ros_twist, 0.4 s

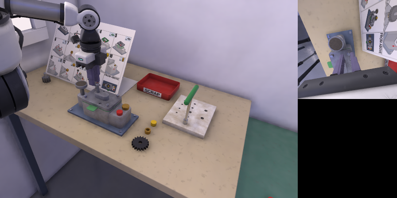R 617 121 125, 0 0 -100, 100 6 0, 19. Base. Camera 124 -335 517, 74 34 -58, 46 -88 7

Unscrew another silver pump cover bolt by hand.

twist: {linear: {x: -0.023, y: 0.014, z: 0.007}, angular: {x: 0.01, y: -0.01, z: -1.86}}
gripper: {position: 0.019}
cmd_vel: {linear: {x: 0.000, y: 0.000}, angular: {z: 0.000}}
